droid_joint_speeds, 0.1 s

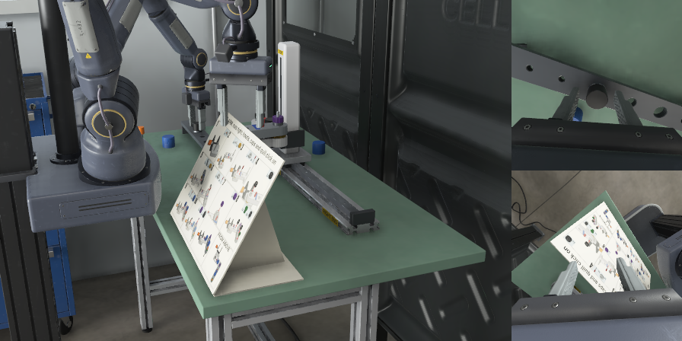R joints 13 -10 -11 110 -21 73 103, 284 -399 332, 0 0 -100, -84 54 1, 60. L joints 34 39 -7 91 -17 39 -11, 412 491 71, 0 0 -100, 26 -96 0, 53. Torso joints 581. Base. Camera -80 -1532 664, 31 89 -34, 94 -33 -2

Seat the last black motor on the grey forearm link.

[0.00, 0.00, 0.00, 0.00, 0.00, 0.00, 0.00, 0.46, 0.00, 0.00, 0.00, 0.00, 0.00, 0.00, 0.00, 0.83, 0.000, 0.000, 0.000, 0.00]
